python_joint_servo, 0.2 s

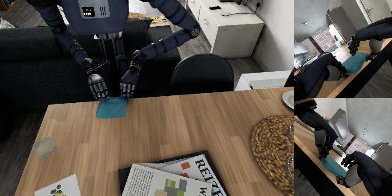R joints -41 11 -33 114 53 14 -64, 290 -10 28, 63 26 -74, 67 30 68, 39, tips 15 21 124, 21 74 125, 4 75 125, -12 73 122, -28 75 110. L joints -9 48 -70 124 -67 -49 94, 285 80 25, 46 -25 -85, -80 30 -52, 0, tips 12 -43 125, 20 -51 126, 4 -49 126, -13 -47 121, -27 -49 110. Torso joints 723. Camera 985 172 722, -69 3 -72, 7 100 -3
right.servo_j([-0.712, 0.201, -0.568, 1.986, 0.926, 0.241, -1.125])
right.gripper.move(0.039)
right.move_thumb(0.015, 0.021, 0.124)
right.move_index(0.021, 0.074, 0.125)
right.move_middle(0.004, 0.075, 0.125)
right.move_ring(-0.012, 0.073, 0.122)
right.move_little(-0.028, 0.075, 0.110)
left.servo_j([-0.158, 0.846, -1.218, 2.172, -1.171, -0.851, 1.647])
left.gripper.move(0.000)
left.move_thumb(0.012, -0.043, 0.125)
left.move_index(0.020, -0.051, 0.126)
left.move_middle(0.004, -0.049, 0.126)
left.move_ring(-0.013, -0.047, 0.121)
left.move_little(-0.027, -0.049, 0.110)
torso.move(0.723)

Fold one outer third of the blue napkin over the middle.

right.servo_j([-0.713, 0.206, -0.569, 1.986, 0.926, 0.244, -1.122])
right.gripper.move(0.035)
right.move_thumb(0.015, 0.023, 0.124)
right.move_index(0.021, 0.073, 0.125)
right.move_middle(0.004, 0.074, 0.125)
right.move_ring(-0.012, 0.069, 0.122)
right.move_little(-0.028, 0.071, 0.110)
left.move_thumb(0.016, -0.064, 0.117)
left.move_index(0.019, -0.037, 0.121)
left.move_middle(0.005, -0.043, 0.123)
left.move_little(-0.027, -0.050, 0.110)
